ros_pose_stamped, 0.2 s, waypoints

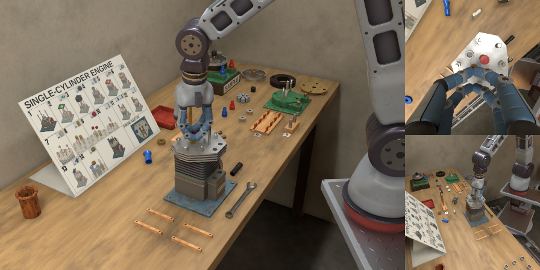R 727 -166 216, 3 -7 -100, -98 -20 -1, 0, tips 18 -4 145, 18 7 145, -18 5 146, -18 -5 146. Base. Camera 755 752 761, -5 -85 -52, -100 6 0
pose: {position: {x: 0.7273, y: -0.1660, z: 0.2159}, orientation: {x: 0.775, y: -0.631, z: 0.035, w: 0.020}}
gripper: {position: 0.0000}
thumb: {thumb_x: 0.0179, thumb_y: -0.0037, thumb_z: 0.1452}
index: {index_x: 0.0184, index_y: 0.0070, index_z: 0.1451}
middle: {middle_x: -0.0184, middle_y: 0.0055, middle_z: 0.1464}
ring: {ring_x: -0.0184, ring_y: -0.0052, ring_z: 0.1465}
base: {forward: 0.0000, left: 0.0000, turn_left: 0.000}

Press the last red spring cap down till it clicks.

pose: {position: {x: 0.7249, y: -0.1660, z: 0.2099}, orientation: {x: 0.775, y: -0.632, z: 0.021, w: 0.014}}
thumb: {thumb_x: 0.0184, thumb_y: 0.0073, thumb_z: 0.1410}
index: {index_x: 0.0184, index_y: -0.0106, index_z: 0.1379}
middle: {middle_x: -0.0184, middle_y: -0.0119, middle_z: 0.1376}
ring: {ring_x: -0.0184, ring_y: 0.0121, ring_z: 0.1377}
